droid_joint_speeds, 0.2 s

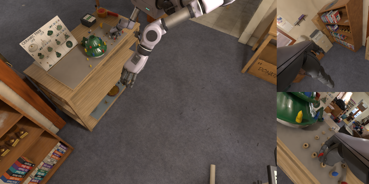R joints -51 11 93 -49 -38 108, 83 -404 900, 0 0 -100, 50 -87 0, 0, tips 14 37 124, 21 58 125, 5 44 67, -11 41 59, -27 38 55. L joints -5 128 127 86 -36 55, 488 386 1466, 0 0 -100, -100 0 0, 96, tips 15 12 123, 26 -105 124, 5 -106 125, -16 -106 122, -40 -102 103. Torso joints 801. Base. Camera 793 799 2172, -32 -39 -86, -75 66 -2

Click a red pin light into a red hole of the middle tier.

[-0.13, 0.02, 0.28, 0.14, -0.12, -0.16, 1.00, 0.000, 0.000, 0.000, 0.000, 0.000, 0.000, 0.000, 0.000, -0.009, 0.000, 0.001, -0.009, 0.000, 0.005, -0.005, 0.00, 0.00, 0.00, 0.00, 0.00, 0.00, 0.00, 0.000, 0.000, 0.000, 0.000, 0.000, 0.000, 0.000, 0.000, 0.000, 0.000, 0.000, 0.000, 0.000, 0.000, 0.000, 0.000, 0.000, 0.000, 0.00]
